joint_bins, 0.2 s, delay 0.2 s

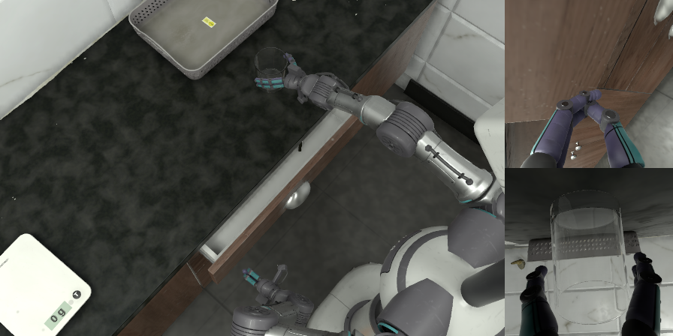R joints 110 -4 -10 55 -15 14 -65, 609 -195 193, 93 -1 -37, 1 100 0, 83, tips 0 -52 94, 8 52 95, -8 52 95. L joints 86 32 24 115 -18 82 -17, 354 191 0, 91 0 -42, -41 -26 -88, 0, tips 0 -13 87, 8 7 93, -8 7 93. Torso joints 231. Camera 155 359 1273, 27 -28 -92, -74 -67 -2

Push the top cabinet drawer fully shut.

128 128 128 128 128 128 128 242 128 131 128 128 125 128 128 125 128 128 128 128 128 128 128 128 0 128 128 128 128 128 128 128 128 128 128
